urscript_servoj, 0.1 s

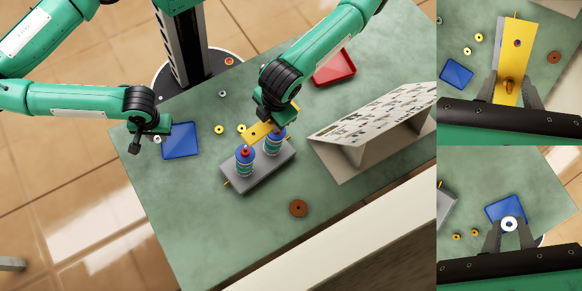R joints 75 73 -83 130 -98 87 -89, 426 -332 207, 0 0 -100, -57 -82 0, 26. L joints 88 9 -82 84 -92 97 -9, 587 -56 299, -1 0 -100, 99 11 -1, 40. Torso joints 653. Base. Camera 875 -342 1155, -33 15 -93, 51 86 -5
servoj([1.3065, 1.2784, -1.4506, 2.2637, -1.7171, 1.5131, -1.5491]) # right
rq_move(195) # right
servoj([1.5422, 0.1604, -1.4376, 1.4698, -1.6073, 1.6986, -0.1601]) # left
rq_move(163) # left
set_torso([0.653])
set_base([0.000, 0.000, 0.0000])

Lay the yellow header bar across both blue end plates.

servoj([1.3069, 1.2773, -1.4504, 2.2647, -1.7170, 1.5138, -1.5470]) # right
rq_move(254) # right
servoj([1.5347, 0.1164, -1.4476, 1.4308, -1.6289, 1.6777, -0.1506]) # left
rq_move(195) # left
